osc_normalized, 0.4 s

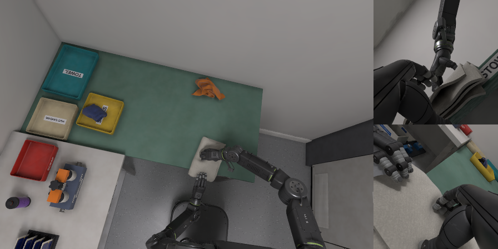R 474 108 27, 0 2 -100, -7 100 2, 53, tips 12 7 104, 18 72 105, 3 73 105, -11 73 103, -23 73 92. L 372 123 -1, 95 -1 -31, -31 9 -95, 72, tips 12 3 104, 18 -82 105, 3 -81 105, -11 -82 102, -23 -80 90. Base. Camera 262 332 1213, 31 -6 -95, 15 -98 11

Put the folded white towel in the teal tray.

[0.000, 0.000, 0.000, 0.000, 0.000, 0.000, -0.35, 0.000, 0.000, 0.000, 0.000, 0.000, 0.000, 0.000, 0.000, 0.000, 0.000, 0.000, 0.000, 0.000, 0.000, 0.000, 0.119, -0.007, -0.006, 0.008, -0.014, 0.000, -0.79, 0.000, 0.000, 0.000, 0.000, 0.000, 0.000, 0.000, 0.000, 0.000, 0.000, 0.000, 0.000, 0.000, 0.000, 0.000, 0.000, 0.000, 0.000]
